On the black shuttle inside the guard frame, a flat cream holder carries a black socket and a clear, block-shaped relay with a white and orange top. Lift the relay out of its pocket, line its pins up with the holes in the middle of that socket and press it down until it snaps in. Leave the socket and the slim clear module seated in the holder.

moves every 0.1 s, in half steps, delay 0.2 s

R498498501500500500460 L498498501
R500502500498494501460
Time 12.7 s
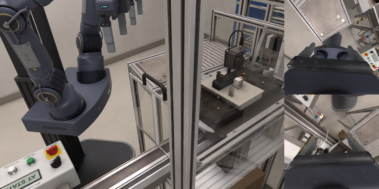C535 R477568411500600500521500598110e406540416 L489577486500600500479500402110e444538546

R501508497495484504460
R508514498489474506460 L499500503
R516520497488468508460
R523524499486466509465
R527526498486464509500
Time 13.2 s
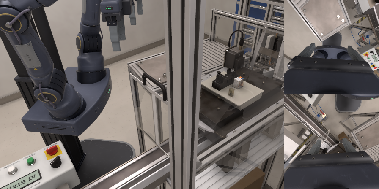C535 R479570410497600494508506600070e407541416 L489577486500600500479500402110e444538546

R527526500486464509500
R531526498488464508500
R535524497488464508500
R537524496486464509500
R537524498486464509500
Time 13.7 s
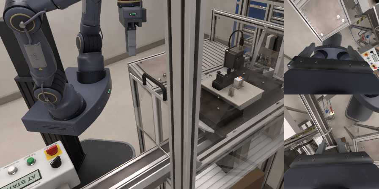C535 R487577409493598481474516595038e415541416 L489577486500600500479500402110e444538546

R540522500486462509500
R544520498486462509500
R546520500486464509500
R549520501488464508500
R549520501488464508500
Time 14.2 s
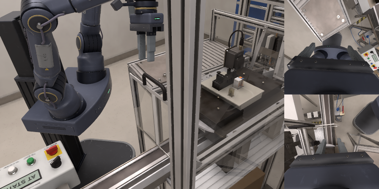C535 R498583408493594467443523579038e425543418 L489577486500600500479500402110e444538546

R551520500486464509500
R551518502485464507500
R556518505487464506500
R556516505486464509500
R559518506486464509500
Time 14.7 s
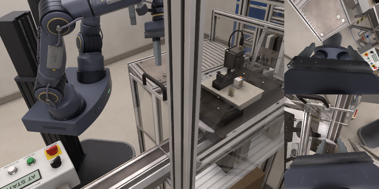C535 R511589408498589455419526553038e435547420 L489577486500600500479500402110e444538546

R559518508486462509500
R562518509488462508500
R563516511487464506500
R563516513485464507500
R566516516486462509500
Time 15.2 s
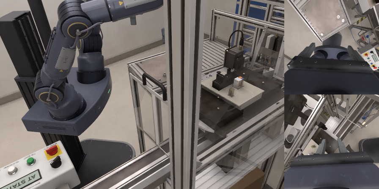C535 R528594410508584446405522521038e446552424 L489577486500600500479500402110e444538546

R567518518486462509500
R568518520487464506500
R568518522487464506500
R571518525486462509500
R567516524486464509500
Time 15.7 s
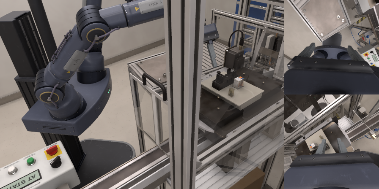C535 R546599414520578441402515486038e457559430 L489577486500600500479500402110e444538546

R561514524486464509500
R553510521487466506500
R546506519489468506500
R532502515493476504500
R520502510494484502500
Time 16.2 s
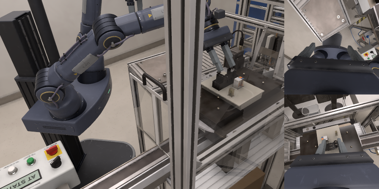C535 R562603420533573440411504455038e467569437 L489577486500600500479500402110e444538546

R510500505496492501500
hold
hold
hold
hold
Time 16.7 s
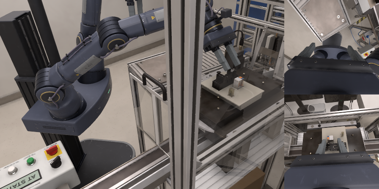C535 R567603422537572441416500446038e469572440 L489577486500600500479500402110e444538546

hold
R496498499
hold
R496496499
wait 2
R498500501
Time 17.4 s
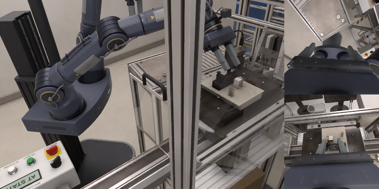C535 R566603422537572441416500446038e469572439 L489577486500600500479500402110e444538546

R504508494499500498500
R513516489
R518522484497500497500
R520522483495500497500
R514524485
R510522486497502499500
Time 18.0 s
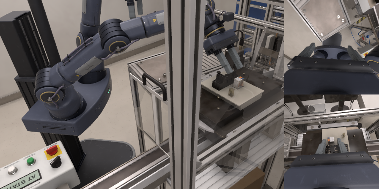C535 R569606420538571441416500446038e471574439 L489577486500600500479500402110e444538546

R505518490
R503514495
R499510496
R499508498
R497502499
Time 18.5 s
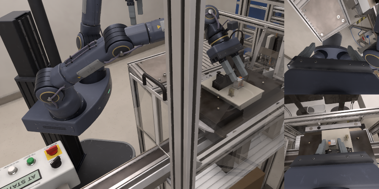C535 R572612417538569439415500447038e473578439 L489577486500600500479500402110e444538546

hold
hold
R498498501500500500462
hold
hold
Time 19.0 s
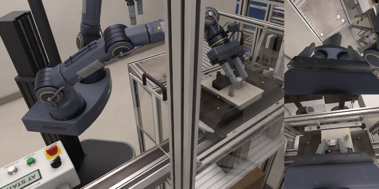C535 R572613416538569439415500447038e473578439 L489577486500600500479500402110e444538546

hold
hold
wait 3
R498494501
R498488501
R497482503
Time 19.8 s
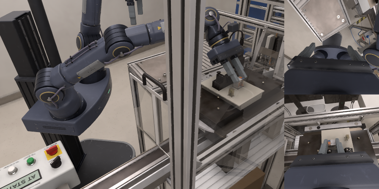C535 R572613416538569439415500447026e473579439 L489577486500600500479500402110e444538546

R497476503
R497472503
R494468502
R485468501
R477470499499498498500
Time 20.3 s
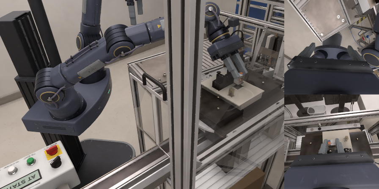C535 R573608417538569439415500447026e474579441 L489577486500600500479500402110e444538546

R472478503
R468484506e475466476
R471492514
R473498515
R478502516
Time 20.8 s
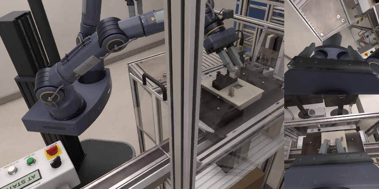C535 R568602418539569439416500446026e469571438 L489577486500600500479500402110e444538546

R483502512
R489504510
R492504507
R495504504
R497502503
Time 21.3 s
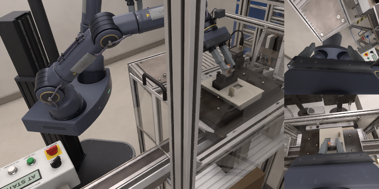C535 R563603421539569439416500446026e465567436 L489577486500600500479500402110e444538546

R496500501
hold
hold
hold
R496500501500498500500
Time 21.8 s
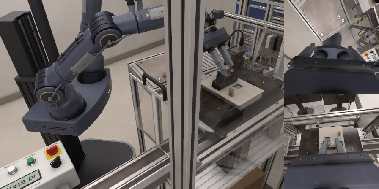C535 R562604422539569439416500446026e464566436 L489577486500600500479500402110e444538546

R494502502500496500500
R494504502
R497504503
R500502500
R501502496
